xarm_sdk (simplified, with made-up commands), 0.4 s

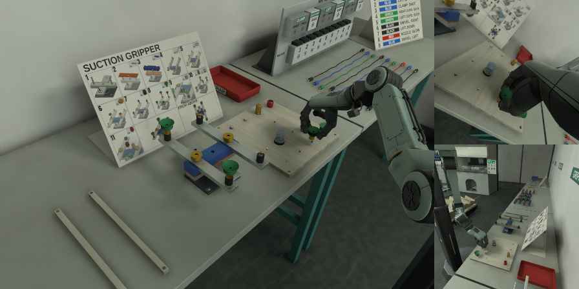R -24 -543 48, 0 -7 -100, 41 -91 6, 25, tips 20 34 148, 31 78 150, 8 77 149, -13 49 75. Base. Camera 611 143 669, -32 -71 -62, -93 36 6
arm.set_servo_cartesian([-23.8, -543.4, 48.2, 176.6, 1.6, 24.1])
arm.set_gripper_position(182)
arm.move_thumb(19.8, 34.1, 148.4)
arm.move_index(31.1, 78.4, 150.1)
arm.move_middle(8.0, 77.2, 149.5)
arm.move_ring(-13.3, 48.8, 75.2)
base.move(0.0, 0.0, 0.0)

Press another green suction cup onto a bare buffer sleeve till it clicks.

arm.set_servo_cartesian([40.3, -562.2, 99.9, 178.0, 1.6, 24.1])
arm.set_gripper_position(71)
arm.move_thumb(20.4, 37.9, 147.7)
arm.move_index(30.6, 76.5, 149.2)
arm.move_middle(8.0, 75.9, 149.0)
arm.move_ring(-13.3, 49.6, 73.8)
